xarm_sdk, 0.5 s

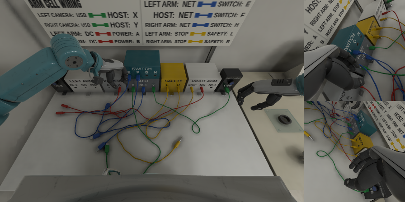R 370 -359 173, 0 0 -100, 64 77 0, 28, tips 16 25 124, 24 68 125, 7 69 125. L 481 140 169, 0 0 -100, -81 59 0, 28, tips 15 -25 125, 24 -68 125, 6 -68 125. Base. Head 0 55. Camera 125 0 547, 57 0 -82, 0 -100 0
right.set_servo_cartesian([369.9, -358.6, 173.5, 179.8, -0.1, 140.3])
right.set_gripper_position(246)
right.move_thumb(15.6, 25.5, 124.5)
right.move_index(24.2, 67.9, 125.3)
right.move_middle(6.6, 68.6, 125.4)
left.set_servo_cartesian([480.9, 139.8, 168.7, -179.8, 0.0, -126.0])
left.set_gripper_position(250)
left.move_thumb(15.1, -24.9, 124.5)
left.move_index(23.5, -68.1, 125.1)
left.move_middle(6.4, -68.2, 125.4)
base.move(0.0, 0.0, 0.0)
head.move(0.1, 55.3)

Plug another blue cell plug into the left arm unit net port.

right.set_servo_cartesian([370.0, -358.7, 173.7, 179.8, -0.1, 140.3])
right.set_gripper_position(243)
right.move_thumb(15.7, 26.0, 124.1)
right.move_index(24.2, 68.1, 125.3)
right.move_middle(6.6, 68.6, 125.3)
left.set_servo_cartesian([483.4, 169.1, 137.2, -179.9, -2.6, -89.0])
left.set_gripper_position(253)
left.move_thumb(14.9, -25.0, 124.5)
left.move_index(23.5, -68.2, 125.1)
left.move_middle(5.8, -68.4, 125.3)
base.move(0.1, 0.0, 0.0)
